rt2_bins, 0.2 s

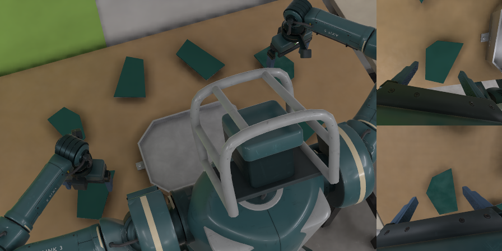R 491 -323 81, 0 0 -100, -22 98 0, 110. L 289 333 84, 0 0 -100, -38 -92 0, 99. Base. Camera -300 235 1329, 47 -14 -87, -32 -95 -2

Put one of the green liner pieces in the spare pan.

0 128 128 128 128 128 128 0 127 128 127 128 128 128 26 128 128 128
